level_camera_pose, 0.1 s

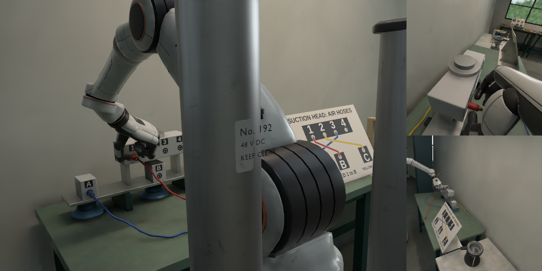R -236 317 1134, -23 91 35, 84 0 55, 17, tips 23 40 154, 24 94 156, 9 63 98, -14 59 86, -31 56 78. Base. Camera 490, -1 21 98, 100 4 0
R441579533477591535584500555017t500500500i500500500m500500500r500500500l500500500 B500500500

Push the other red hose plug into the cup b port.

R442578532477591535584500555016t501501500i500499500m500499507r500500504l501499505
